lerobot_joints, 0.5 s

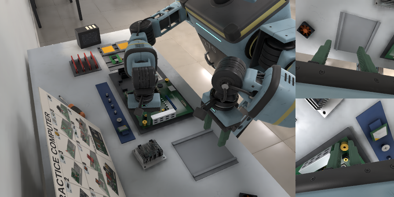R joints 112 -13 -84 61 -102 93 4, 504 134 44, 0 -1 -100, 93 -36 1, 17. L joints 119 79 -71 126 101 -104 48, 382 374 172, 0 0 -100, 1 -100 0, 60. Torso joints 358. Base. Camera 739 734 732, -29 -69 -66, -92 40 -2
{"right_j1.pos": 111.7, "right_j2.pos": -12.8, "right_j3.pos": -84.1, "right_j4.pos": 61.1, "right_j5.pos": -101.6, "right_j6.pos": 93.2, "right_j7.pos": 4.1, "right_grip.pos": 16, "left_j1.pos": 119.5, "left_j2.pos": 79.4, "left_j3.pos": -70.9, "left_j4.pos": 126.0, "left_j5.pos": 100.6, "left_j6.pos": -104.4, "left_j7.pos": 48.2, "left_grip.pos": 55, "t1.pos": 358.1, "forward.pos": 0.0, "left.pos": 0.0, "turn_left.pos": 0.0}

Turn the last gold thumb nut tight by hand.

{"right_j1.pos": 110.0, "right_j2.pos": -12.9, "right_j3.pos": -81.3, "right_j4.pos": 61.1, "right_j5.pos": -104.6, "right_j6.pos": 94.5, "right_j7.pos": 61.5, "right_grip.pos": 11, "left_j1.pos": 119.5, "left_j2.pos": 79.4, "left_j3.pos": -70.9, "left_j4.pos": 126.0, "left_j5.pos": 100.6, "left_j6.pos": -104.5, "left_j7.pos": 48.2, "left_grip.pos": 55, "t1.pos": 358.2, "forward.pos": -0.1, "left.pos": 0.0, "turn_left.pos": 0.0}
